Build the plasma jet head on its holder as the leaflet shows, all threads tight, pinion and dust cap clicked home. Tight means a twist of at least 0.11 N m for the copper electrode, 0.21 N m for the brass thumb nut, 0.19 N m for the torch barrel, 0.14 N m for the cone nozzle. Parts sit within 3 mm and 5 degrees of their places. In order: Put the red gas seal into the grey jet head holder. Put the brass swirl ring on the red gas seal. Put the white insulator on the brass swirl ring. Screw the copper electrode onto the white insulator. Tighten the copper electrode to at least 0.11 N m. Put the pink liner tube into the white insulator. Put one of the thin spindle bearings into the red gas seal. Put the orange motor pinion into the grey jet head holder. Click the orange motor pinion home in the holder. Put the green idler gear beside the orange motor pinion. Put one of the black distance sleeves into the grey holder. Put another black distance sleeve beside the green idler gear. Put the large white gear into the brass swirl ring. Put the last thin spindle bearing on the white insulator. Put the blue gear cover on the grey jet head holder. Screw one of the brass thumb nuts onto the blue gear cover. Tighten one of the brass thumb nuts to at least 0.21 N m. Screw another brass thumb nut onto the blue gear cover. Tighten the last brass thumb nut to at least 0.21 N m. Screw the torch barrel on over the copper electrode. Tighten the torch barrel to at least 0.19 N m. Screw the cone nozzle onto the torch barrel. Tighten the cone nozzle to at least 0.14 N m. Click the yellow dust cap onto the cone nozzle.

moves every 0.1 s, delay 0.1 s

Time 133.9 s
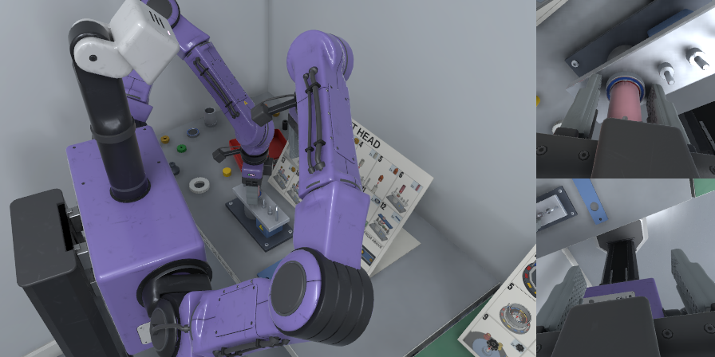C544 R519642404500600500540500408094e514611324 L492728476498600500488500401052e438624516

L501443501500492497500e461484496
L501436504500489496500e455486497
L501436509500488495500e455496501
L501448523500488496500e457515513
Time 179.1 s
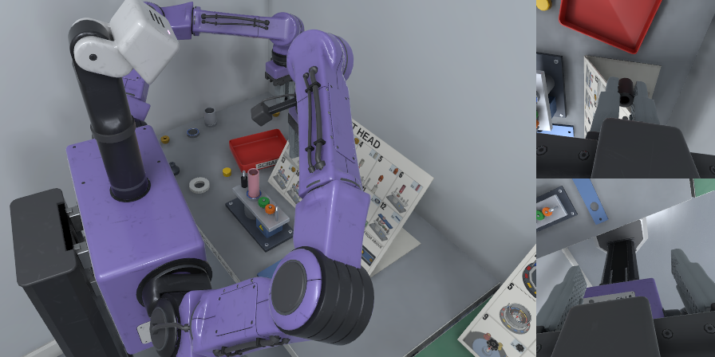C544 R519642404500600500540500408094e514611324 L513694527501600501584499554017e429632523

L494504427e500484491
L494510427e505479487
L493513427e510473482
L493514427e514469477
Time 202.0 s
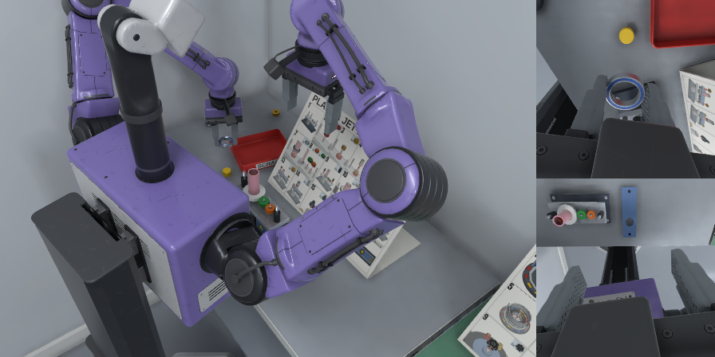C544 R521642443500600500570500429094e545611366 L475711506500600501600500509040e408606502

L535470438e526483474
L534478439e530486475
L533488442e534490477
L526504453e535495483
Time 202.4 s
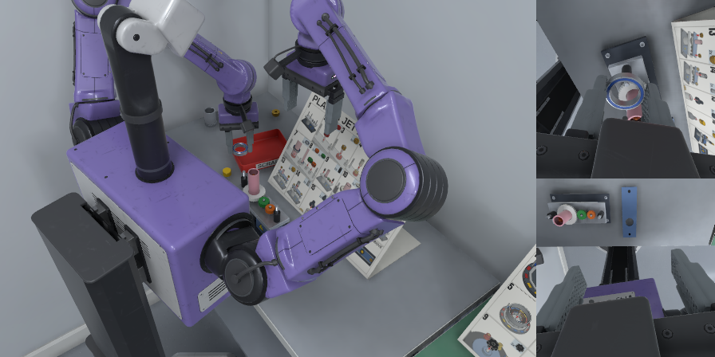C544 R521642443500600500570500429094e545611366 L486702487500600501600500509040e418601493

L519516466e533500489
L511517480
hold
hold
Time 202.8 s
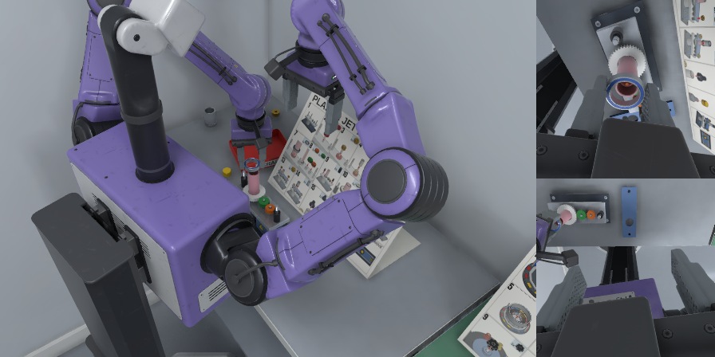C544 R522642443500600500570500429094e545611366 L492706477499600500600501509040e426601490

hold
hold
hold
L501503500
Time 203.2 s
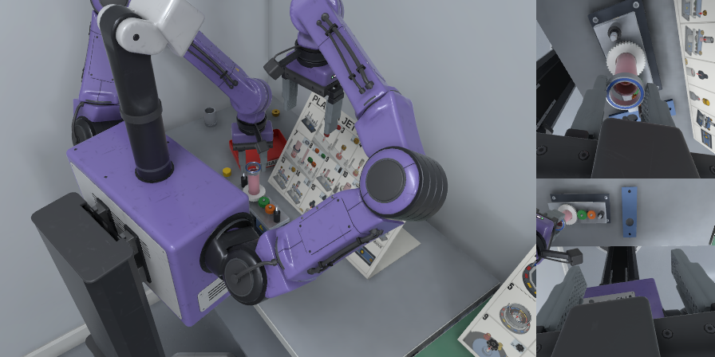C544 R521642443500600500570500429094e545611366 L492706476500600500600500509040e426601490

L501505500499500500500
L501507500
L500508500
hold
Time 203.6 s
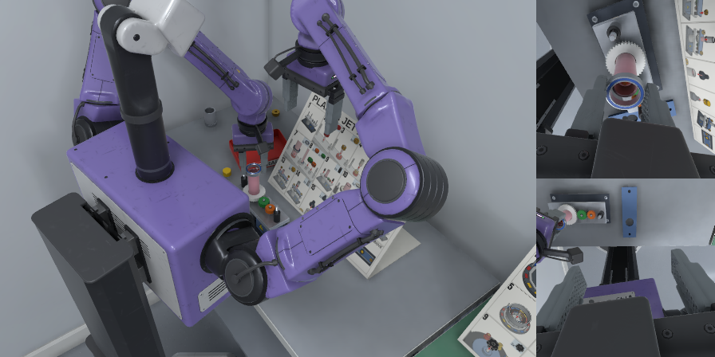C544 R522642443500600500570500429094e545611366 L492708476500600499600500509040e428602491

hold
L500501500
hold
hold
L500510500
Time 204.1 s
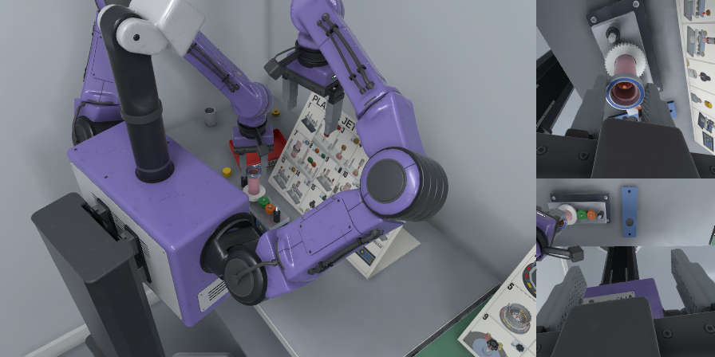C544 R522642443500600500570500429094e545611366 L492709476500600499600500509040e428602491

L500521499
L500533499
L500538500e527511502
L500536500e525511502
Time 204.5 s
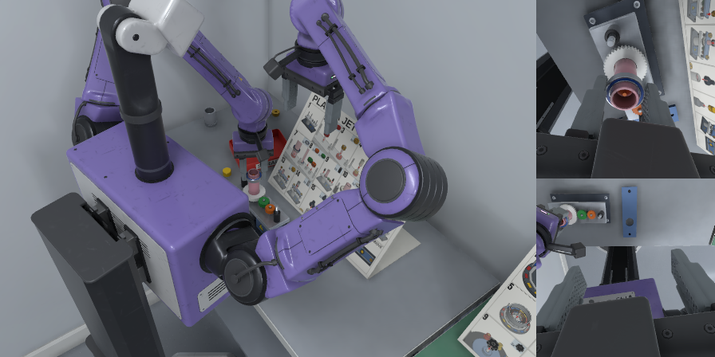C544 R521642443500600500570500429094e545611366 L492716476500600499600500509040e434604491

L500529500e521510502
L500518500
hold
L500503500
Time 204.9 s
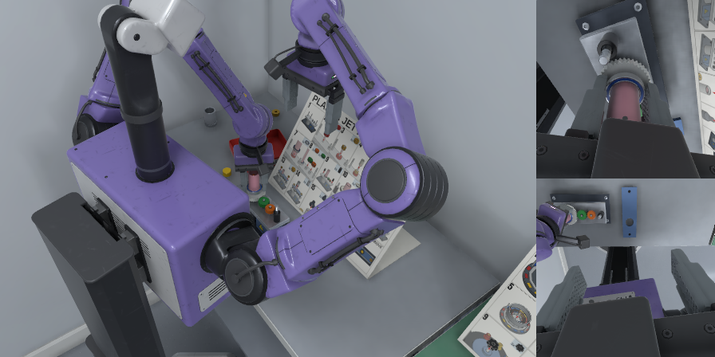C544 R522642443500600500570500429094e545611366 L492725476500600499600500509040e440606491

hold
hold
R509506499500498500500 L500501500500500500527
R519512498500496500500 L500498499
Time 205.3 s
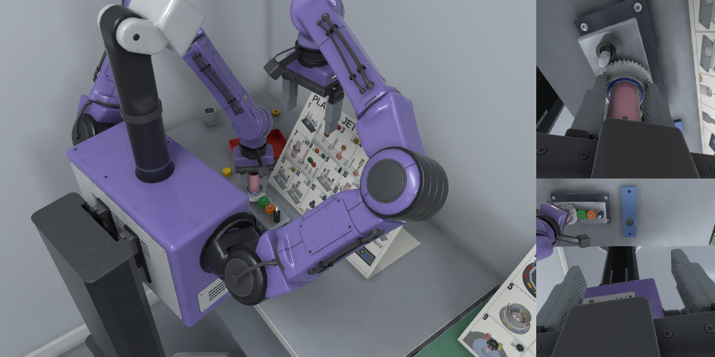C544 R523643443500600500571500429094e546611366 L492725476500600499600500509061e440606491

R531520497500493500500 L501486498500503500500
R540526496500491500500 L502469496500508500500
R544529495500489500500e524529491 L504451493500514500500
R543529495500489500500e523530491 L505441490500519500500
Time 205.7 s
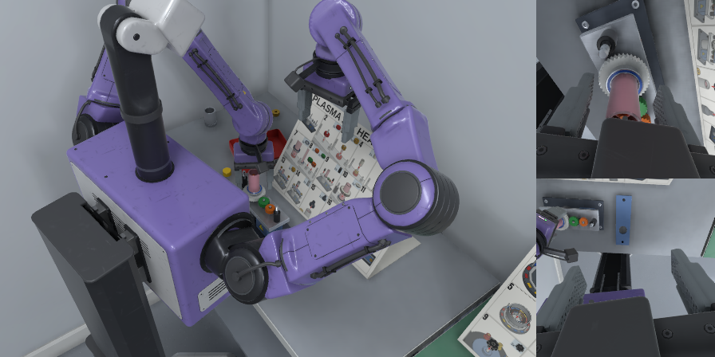C544 R533649442500600500576500435094e552617363 L493718475500600499600500503067e435604491

R537525496500491500500e519526493 L509444483500521500500
R530520497500493499500e514520494 L513455474500522500500
R520513498 L521476461500522501500
L528495449500523501500e536506486
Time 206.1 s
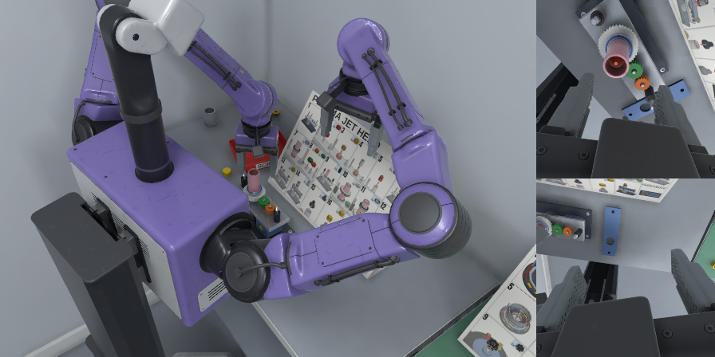C544 R543656441500600500582500442094e557625361 L497703469500600499598500479067e430602491

R505502499500499500500 L533510440500524500500e550512481
L535518437500525500500e554516478
L532526440500525499500e554520476
L528534447500524499500e552524477
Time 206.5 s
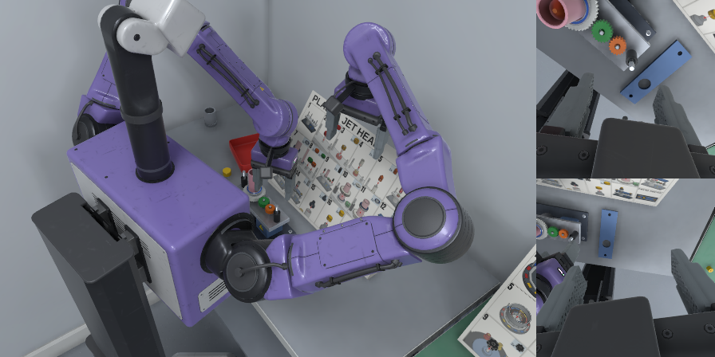C544 R545657440500600500582500443094e557625361 L508708448499600501587501452067e446606484

R499500500 L522548458499524499500e550530481
L517560468499524499500e548535484
L513568475499525499500e546539486
L510569480500524499500e543545491
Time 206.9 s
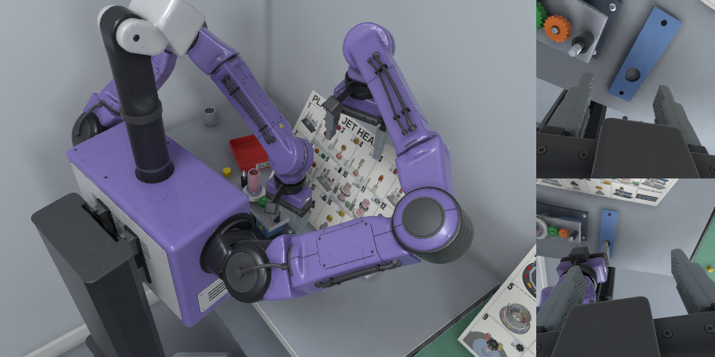C544 R544657440500600500582500443094e557625361 L514726438499600500572501430067e462617479

L508561484500521499500e536545498
L506550487500517499500e528542503
L504533492e517529504
L502518496499506499500
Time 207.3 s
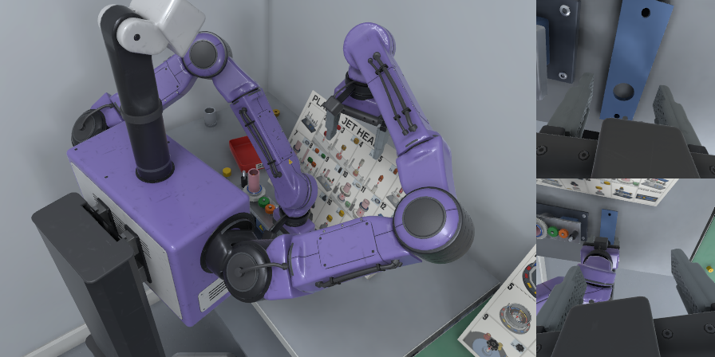C544 R545657440500600500582500443094e557625361 L516740434499600501559501419067e472630478

hold
hold
hold
hold
L499508500e503508502
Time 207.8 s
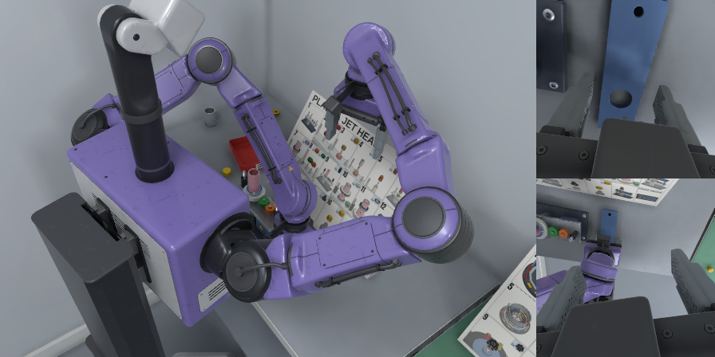C544 R544657440500600500582500443094e557625361 L516742433500600500557500418067e472632479

L499516500e506516505
L499520500e508521506
L499519501e507519506
L499513501e505514504
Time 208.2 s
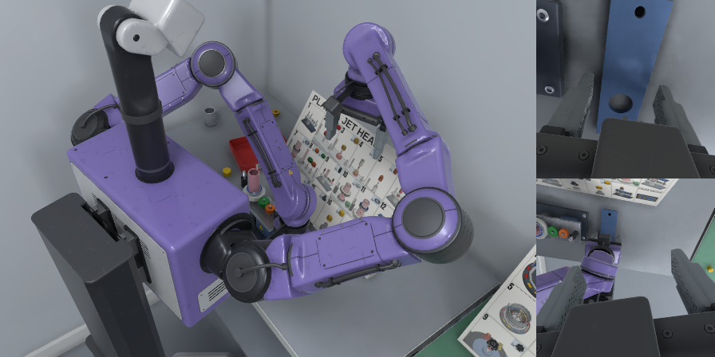C544 R544657440500600500582500443094e557625361 L516747433500600500557500418067e474637481

hold
L500503500
hold
hold
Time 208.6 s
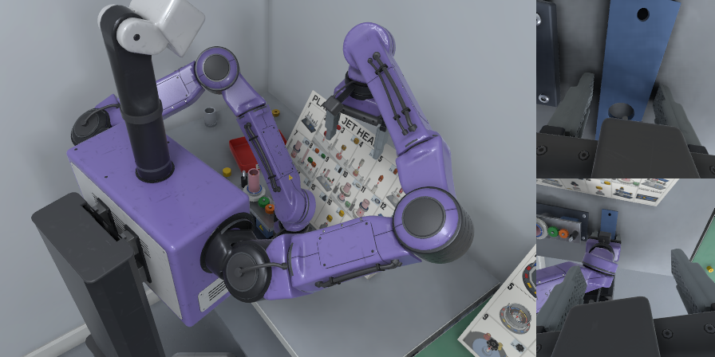C544 R544657440500600500582500443094e557625361 L516749434500600500557500418067e475639482

hold
L500500500501500500460
L500499500501500500460
L500499500500500500460
hold
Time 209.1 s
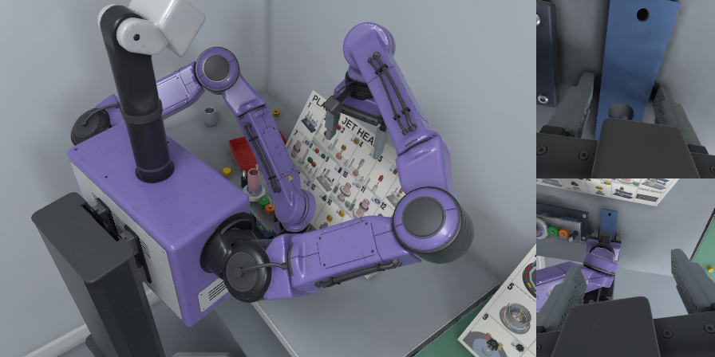C544 R544657440500600500582500443094e557625361 L516749434500600500557500418064e475638481

L499500500500500500460
L500500500500500500490
L500500500500500500490
L500500500500500500490
L499493501500502500500e497500508
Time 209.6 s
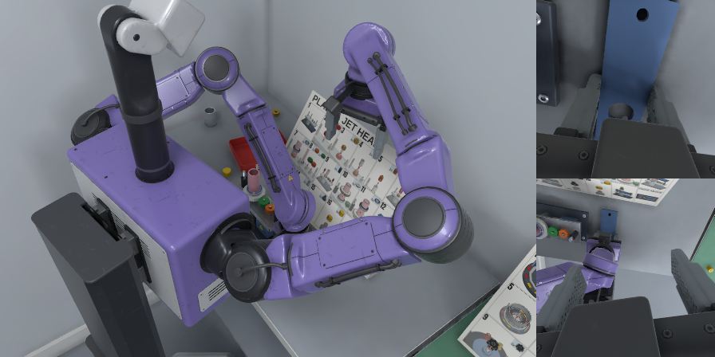C544 R544657440500600500582500443094e557625361 L516749434500600500557500418052e475638481

L498479503500506500500e492498518
L497464506500512500500e486492525
L495453510500518500500e480485528
L493447512500522500500e477481527
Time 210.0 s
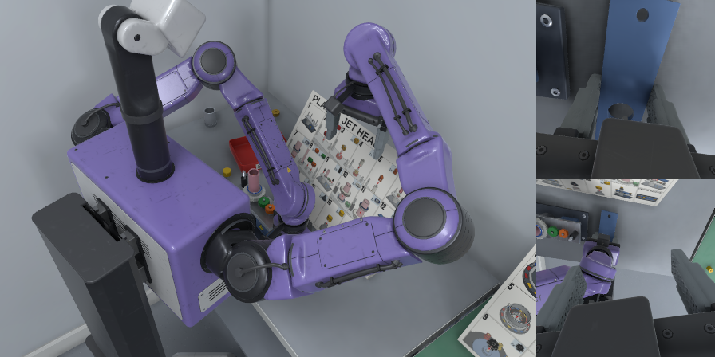C544 R545657440500600500582500443094e557625361 L515740435500600500549500413052e471636487

L492444513500525500500e474476523
L492443513500526500500e473476521
L492443514500526501500e472479520
L491445516500526501500e472484522
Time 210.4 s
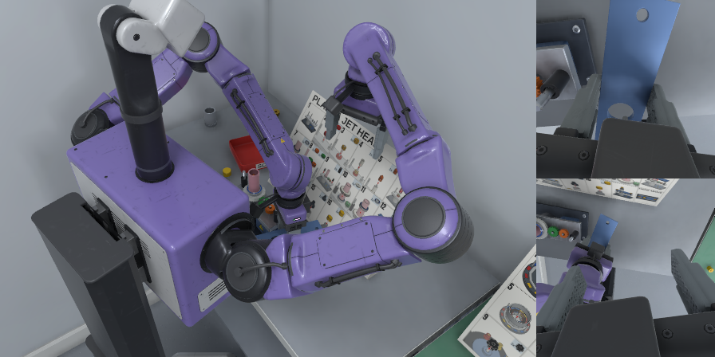C544 R544657440500600500582500443094e557625361 L513723439501600500523500403052e463629495

L489448520500526501500e471488524
L486455526500526500500e468492528
L481463535501526500500e464497532
L477470542501526500500e460502535
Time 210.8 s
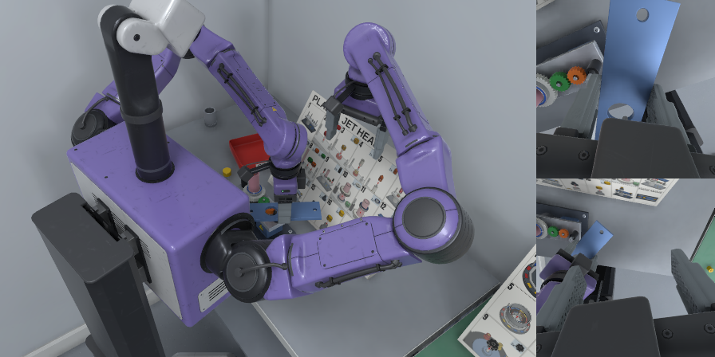C544 R544657440500600500582500443094e557625361 L509708447501600500495500400052e453626504

L475475546501526501500e457506536
L474482548500526501500e456511535
L474491548500526501500e457517534
L476503543500524501500
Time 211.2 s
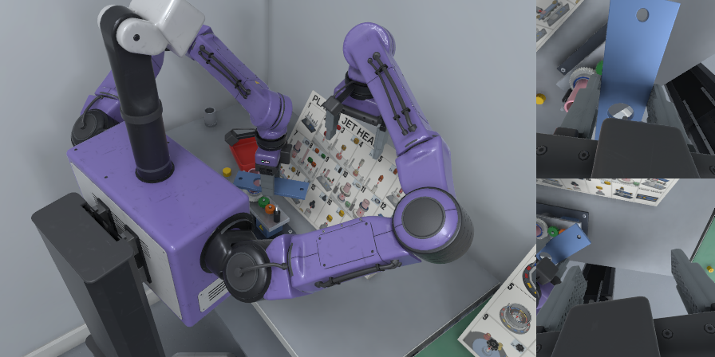C544 R544657440500600500582500443094e557626361 L501702461501600500467500405052e439629516

L481516533501521501500
L488520522501522501500
L494515511501528501500
L498508504500534500500e498519509
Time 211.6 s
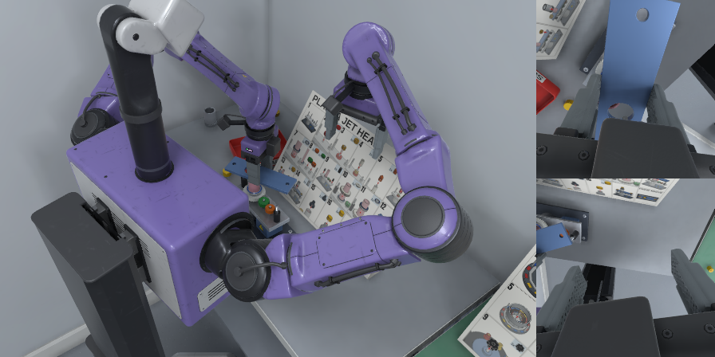C544 R544657441500600500582500443094e557625361 L496706470500600500444500417052e432635522

L499502501500537500500e500519508
L499501500500532500500
L499500501500521500500
hold
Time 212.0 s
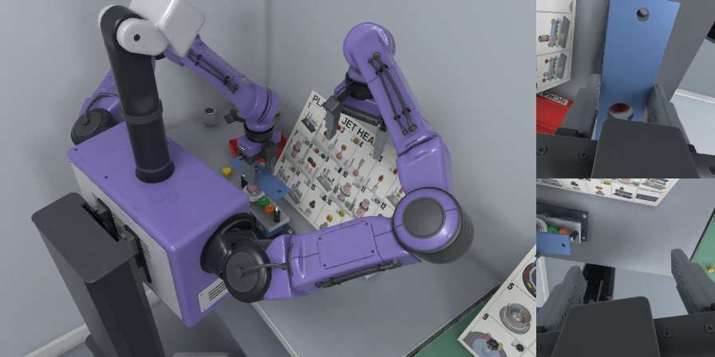C544 R544657440500600500582500443094e557625361 L496707470500600500419500441052e433640524

hold
hold
hold
hold
L500502500
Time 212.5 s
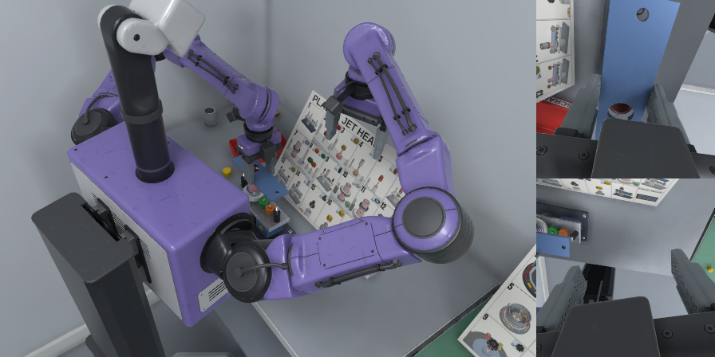C544 R544657440500600500582500443094e557625361 L496707470500600500417500444052e432641524

L500504500
L500506499
L500506499
hold
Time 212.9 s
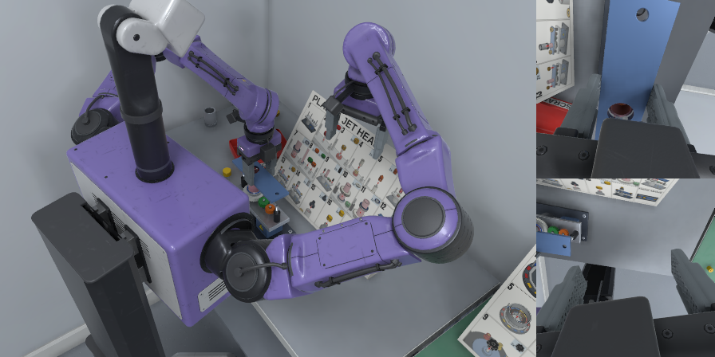C544 R544657440500600500582500443094e557625361 L496708470500600500417500444052e433641524

L499504500
hold
hold
L500500501
L499496500
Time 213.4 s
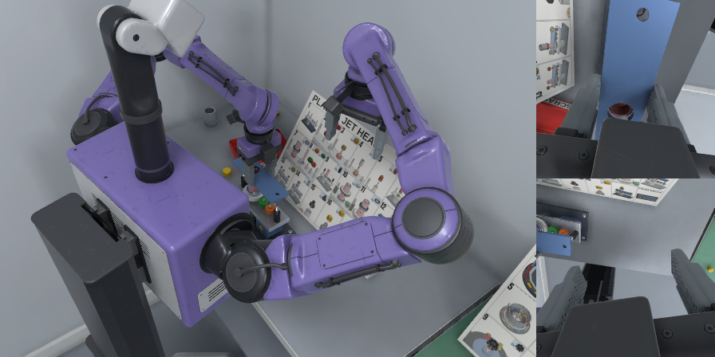C544 R544657440500600500582500443094e557625361 L496708470500600501417500444052e433641524

hold
hold
L500497500
hold
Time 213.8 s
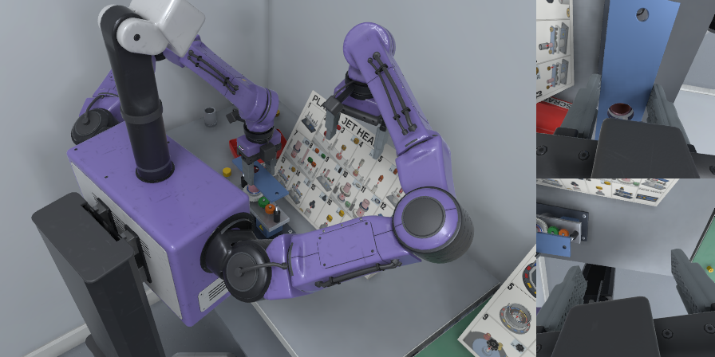C544 R544657440500600500582500443094e557625361 L496707470500600500417500444052e433641524

hold
hold
L500501500
L501503500
L501505500
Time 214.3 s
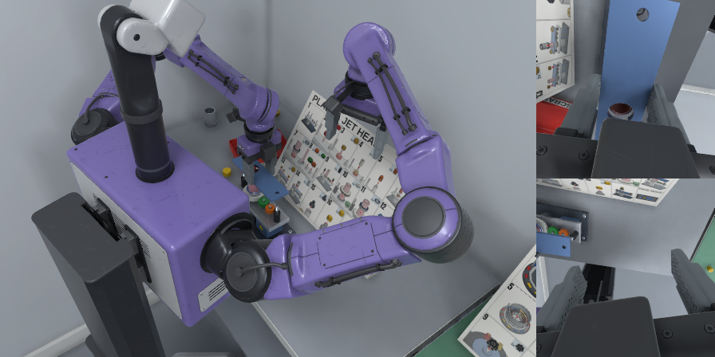C544 R544657440500600500582500443094e557625361 L496708470500600500417500444052e433641524

L501506500
hold
hold
hold
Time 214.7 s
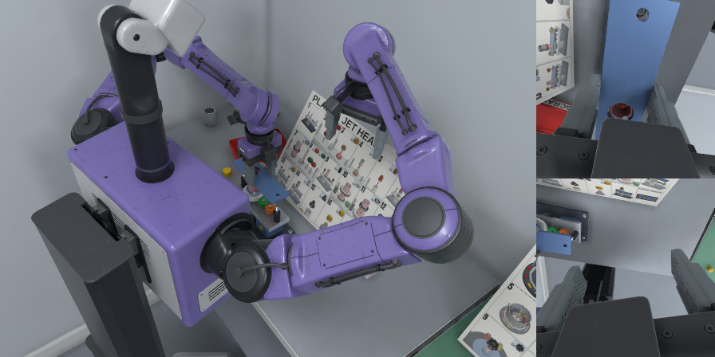C544 R544657440500600500582500443094e557625361 L497709471500600500417500444052e433641524

hold
L499508499
L499516499e503511503
L499520500
L499520500
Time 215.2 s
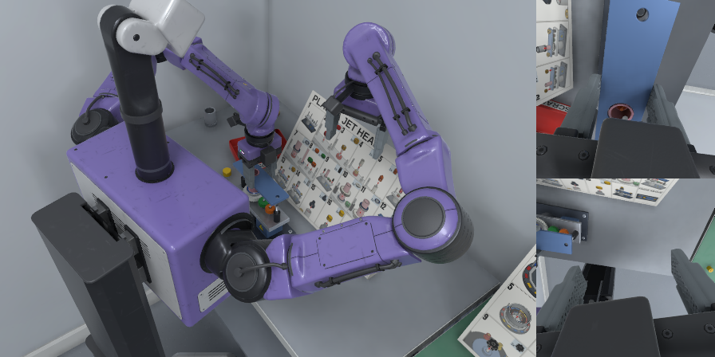C544 R544657440500600500582500443094e557625361 L496712470500600500417500444052e434644525

L500520500
L500520500
L500519499
L500517500
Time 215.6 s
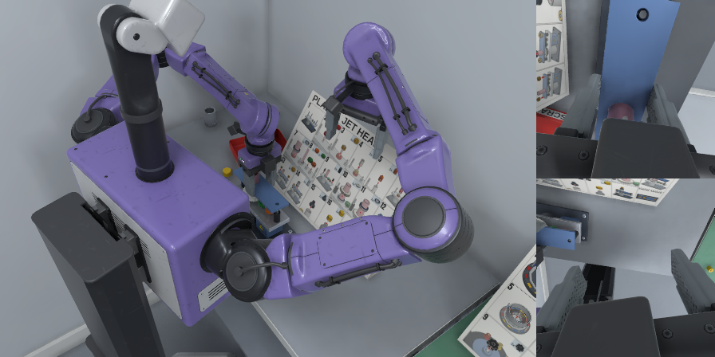C544 R544657440500600500582500443094e557625361 L496720470500600500417500444052e435647525

L499512500
hold
hold
hold
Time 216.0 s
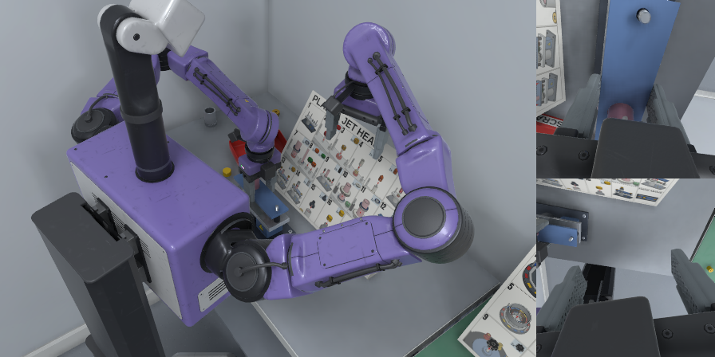C544 R544657440500600500582500443094e557625361 L496723470500600500417500444052e436648525

hold
L500501500500500500511
hold
hold
hold
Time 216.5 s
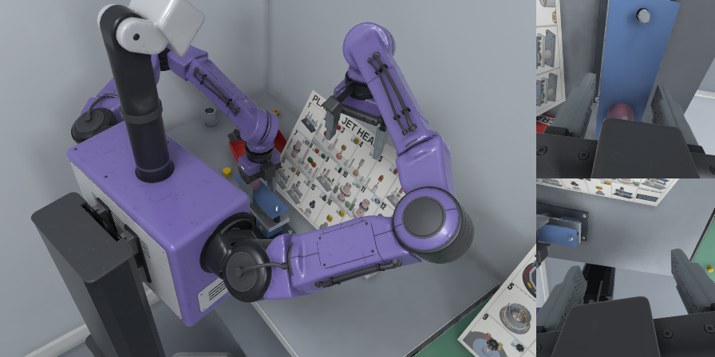C544 R544657440500600500582500443094e557625361 L496723470500600500417500444063e436649525

L500492501500499500500e497499501
L500478502499497500500e493491500
L501461505499492499500e486482500
L502448509498485498500e480473498
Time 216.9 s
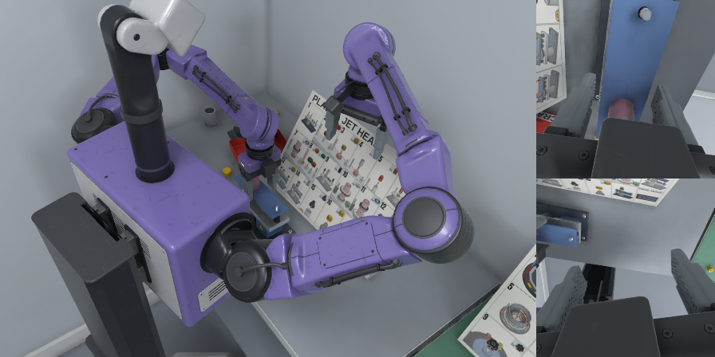C544 R544657440500600500582500443094e557625361 L497718471500600500419500441063e434646525

L502446517497480497500e474474499
L503454527496477497500e470480501
L505469539496476497500e468491504
L507484552497475496500e468502507
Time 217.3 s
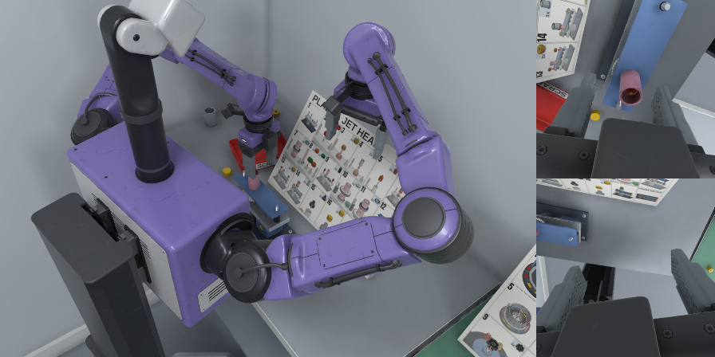C544 R544657440500600500582500443094e557625361 L498703478504600497435500424063e425640526

L507498561497475496500e469510508
L507509566498475496500e471516509
L507518567498474496500
L507522566498474495500
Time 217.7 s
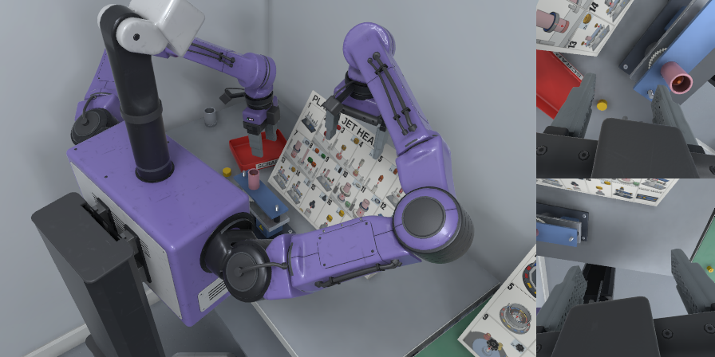C544 R544657440500600500582500443094e557625361 L500703498510599495458500409063e416644528

L507525566499474495500
L507525566499474495500
L507526566500474495500e490518504
L508526566500474495500e493519504
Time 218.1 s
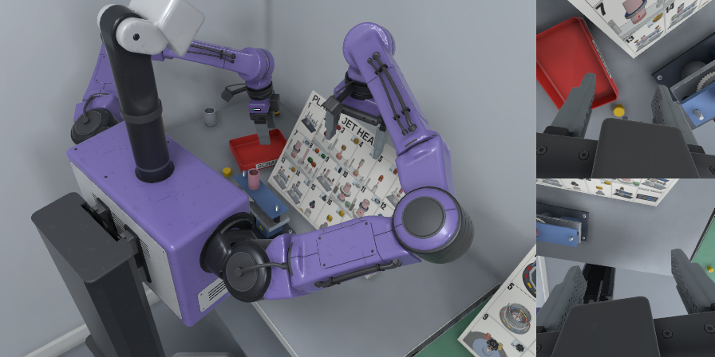C544 R544657440500600500582500443094e557625361 L503712521517599497488499401063e411649530

L508526566501474495500
L507526567501475494500
L507526567502475494500
L507526567502475494500
